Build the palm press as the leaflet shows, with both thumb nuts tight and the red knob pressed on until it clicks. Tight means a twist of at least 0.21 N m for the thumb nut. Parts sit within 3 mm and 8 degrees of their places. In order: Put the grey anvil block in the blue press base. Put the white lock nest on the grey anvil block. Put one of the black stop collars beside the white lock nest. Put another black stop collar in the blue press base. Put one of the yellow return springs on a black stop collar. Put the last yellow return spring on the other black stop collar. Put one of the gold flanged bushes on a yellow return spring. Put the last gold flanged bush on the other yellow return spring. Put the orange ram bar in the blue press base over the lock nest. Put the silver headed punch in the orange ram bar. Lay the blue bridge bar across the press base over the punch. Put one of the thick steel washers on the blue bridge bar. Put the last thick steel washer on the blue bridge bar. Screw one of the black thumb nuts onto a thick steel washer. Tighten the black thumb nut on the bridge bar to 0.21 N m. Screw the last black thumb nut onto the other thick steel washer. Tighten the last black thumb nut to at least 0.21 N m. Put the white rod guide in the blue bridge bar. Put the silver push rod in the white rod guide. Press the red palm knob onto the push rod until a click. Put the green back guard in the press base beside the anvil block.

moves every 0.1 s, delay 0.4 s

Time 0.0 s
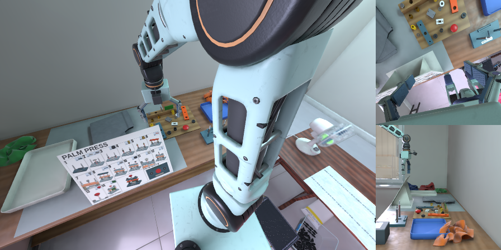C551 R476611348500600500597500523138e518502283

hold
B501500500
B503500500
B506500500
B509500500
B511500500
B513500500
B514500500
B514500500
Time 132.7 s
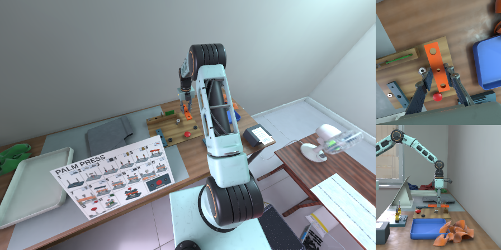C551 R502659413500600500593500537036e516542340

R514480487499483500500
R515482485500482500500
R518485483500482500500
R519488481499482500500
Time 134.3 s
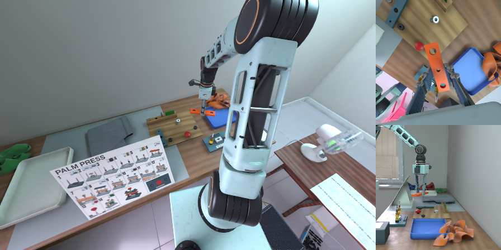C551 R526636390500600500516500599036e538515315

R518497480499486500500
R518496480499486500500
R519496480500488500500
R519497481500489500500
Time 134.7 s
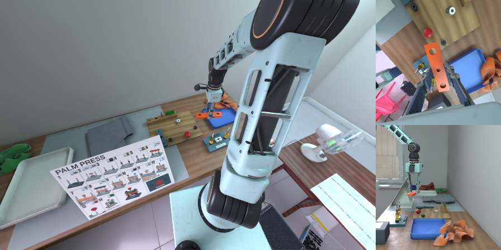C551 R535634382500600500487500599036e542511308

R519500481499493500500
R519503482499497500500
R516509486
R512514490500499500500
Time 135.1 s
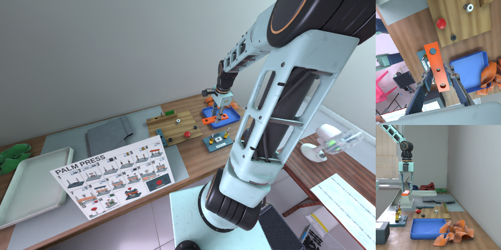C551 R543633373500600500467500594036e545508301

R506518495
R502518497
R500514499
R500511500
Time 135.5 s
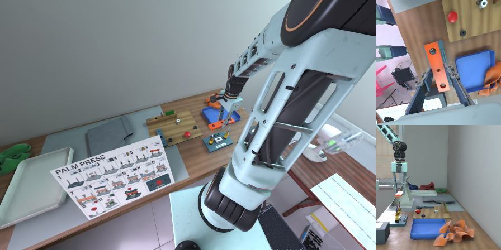C551 R550635366500600500460500592036e546507297

R500509500
R500506501
R500504500
hold
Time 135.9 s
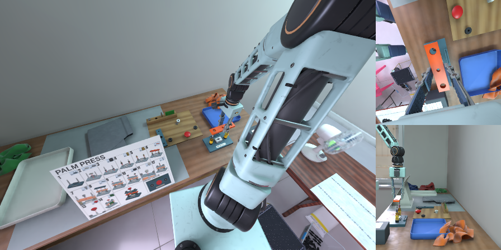C551 R552642364500600500459500591036e549509300

R500501499
hold
hold
R500499500
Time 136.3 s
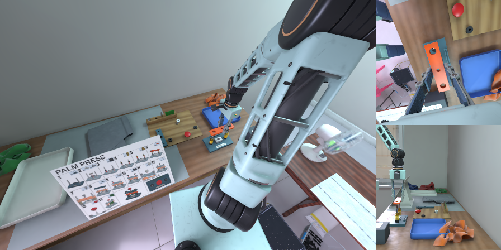C551 R552645364500600500459500591036e550510302

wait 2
R500500500
R500502501
R500504501
R500505501
R499505501
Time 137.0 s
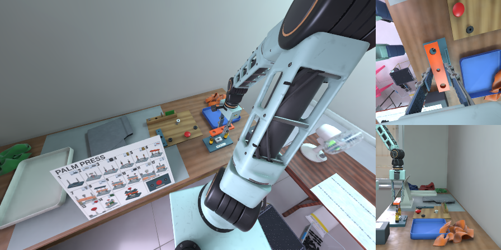C551 R552646364500600500459500591036e550510303

R500505500
R500505499
R500506499
R500506499
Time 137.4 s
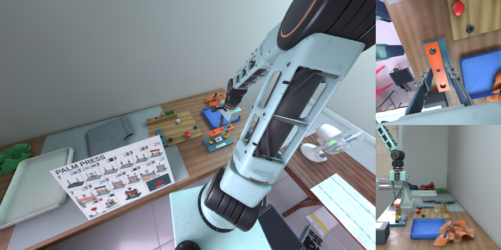C551 R552648364500600500459500591036e550511304

R500505500
R500504500
R500504500
R499505500
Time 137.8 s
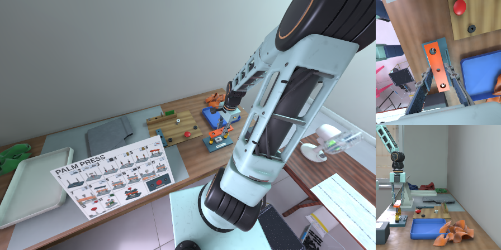C551 R552650364500600500459500591036e551512306

R499505500
R500505500
R500505500
R499506501
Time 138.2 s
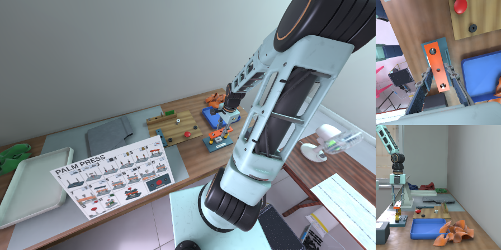C551 R552652364500600500459500591036e551513307

R499506500
R500505500
R501505500
R501504500
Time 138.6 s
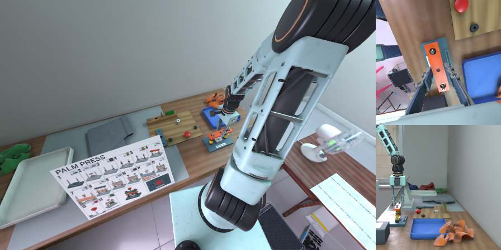C551 R552655364500600500459500591036e552514309

R500503500
R500502500
hold
R500501500
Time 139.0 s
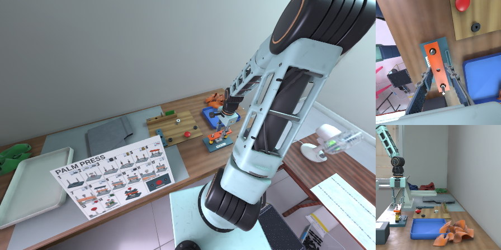C551 R552658364500600500459500591036e552515311

R500502500
hold
R500501500
R500502500
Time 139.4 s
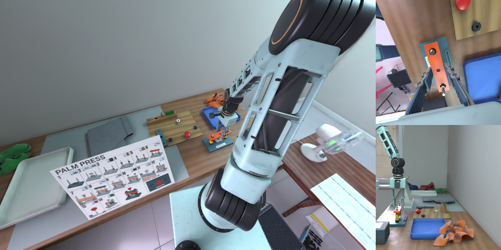C551 R552659364500600500459500591036e552516312

hold
R500502500
R500503500
R500504500
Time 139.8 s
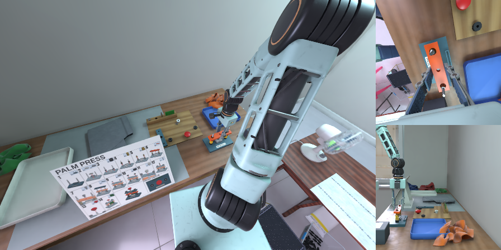C551 R552659364500600500459500591036e553516312

R500503500
R500502500
R499502500
R499502500
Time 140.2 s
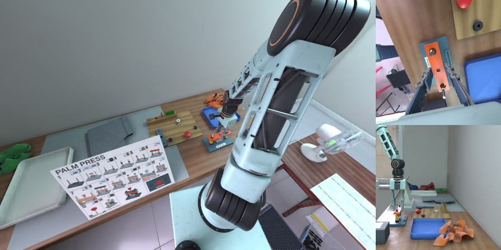C551 R552661364500600500459500591036e553517313

R500501499
R501501499
R501501500
R500501500
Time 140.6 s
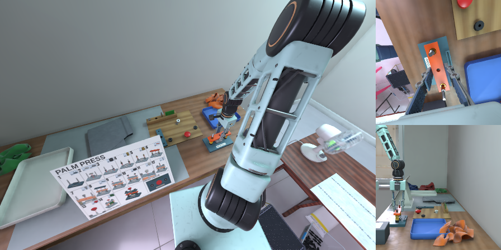C551 R552662364500600500459500591036e553517314

R500501500
hold
hold
R500500500
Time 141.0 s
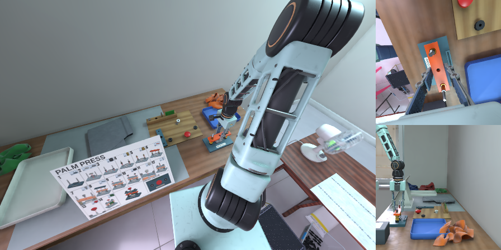C551 R552663364500600500459500591036e553518315

hold
hold
hold
R500500500500500500514
R500500500500500500510
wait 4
R500497500
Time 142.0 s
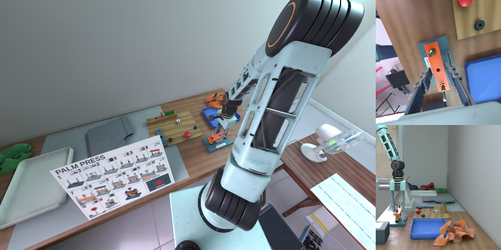C551 R552663364500600500459500591043e553518315

R500492501
R500483500
R500473500
R500462499
R499456500
R493454503
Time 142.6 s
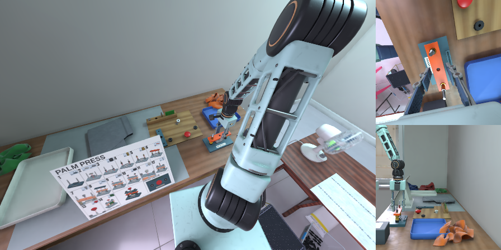C551 R552661364500600500459500591046e553517314

R484457506
R471469511
R459484514499500500503
R453496517
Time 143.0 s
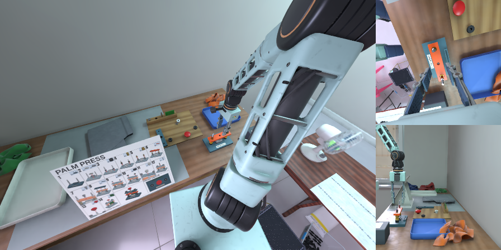C551 R552646364500600500459500591046e550510303

R452502518500500500497
R454504516
R453504516500500501495
R452504515
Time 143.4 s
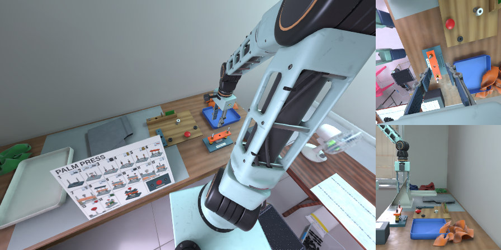C551 R540632368500600500459500591047e543506297

R451503515
R453503516
R452503517501500500497
R454504516
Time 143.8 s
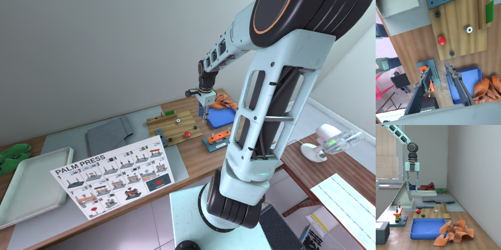C551 R520633375501600500459501591042e539509305

R454504515
R454504515
R455504515
R453504515
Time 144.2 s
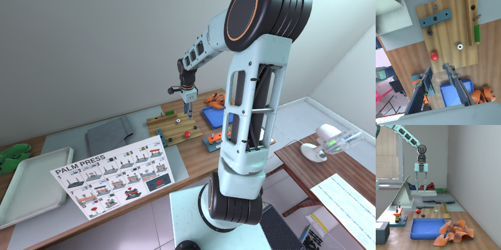C551 R499634382501600499460501591039e531514315

R452504516501500501497
R453505516
R454505516
R453505517
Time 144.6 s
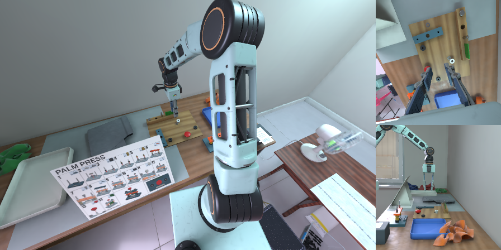C551 R478636388501600500460501591039e522521323

R453506518500500501497
R455511516
R460517514
R467524511
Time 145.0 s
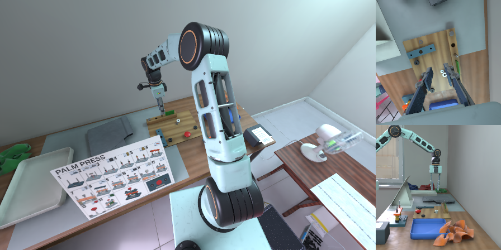C551 R458638395501600500460500592036e510532331

R475531508
R485533505
R492531502501500500503
R496526501
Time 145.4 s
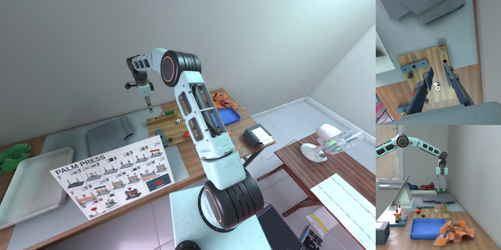C551 R440642401500600499460501592033e496548337

R498521500
R500516500501500501496
R501512500
R501506501
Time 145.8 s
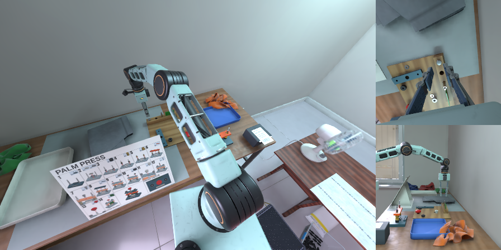C551 R431655404501600499460501592033e488561340

R501504500
hold
R500501500
hold
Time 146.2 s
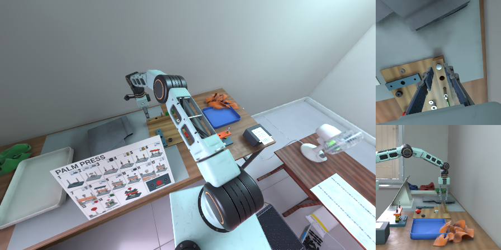C551 R430664404500600500460500591032e488565340

hold
R500504500
R500509500
R500511500
R500510501
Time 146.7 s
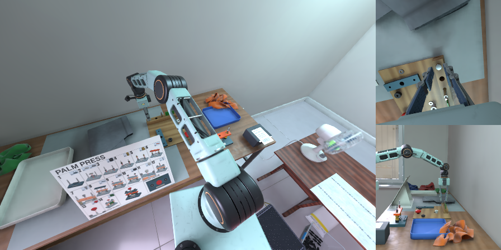C551 R430665404500600500460500591032e488565341

R501507502
R501504501
R500502500
R500501500
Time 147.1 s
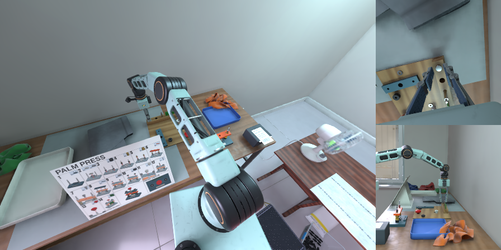C551 R430667404500600500460500591032e487567341

hold
hold
R500500500500500500468
hold
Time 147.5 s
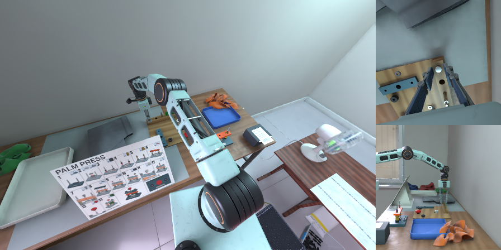C551 R430670404500600500460500591032e487568341

hold
hold
hold
hold
hold
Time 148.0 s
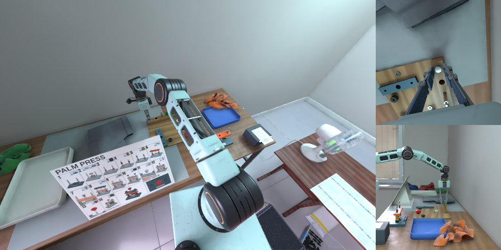C551 R430670404500600500460500591028e487568341

hold
R500496500
R500490500
R500482500
R500474500
R501463501
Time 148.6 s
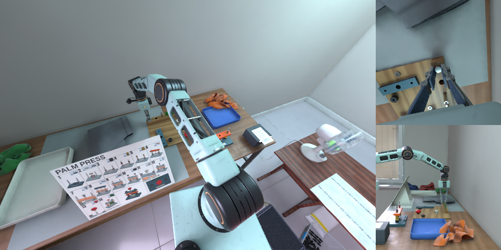C551 R430670404500600500460500591018e487568341

R503456500
R507453498
R513455494
R522460491
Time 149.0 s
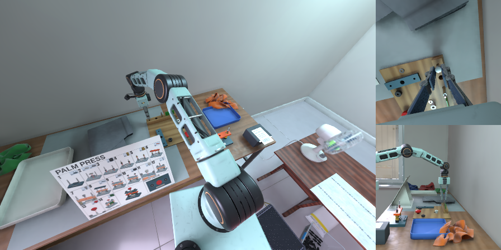C551 R430663404500600501460499591018e488564340

R531467490
R537477488
R541486487
R543492486
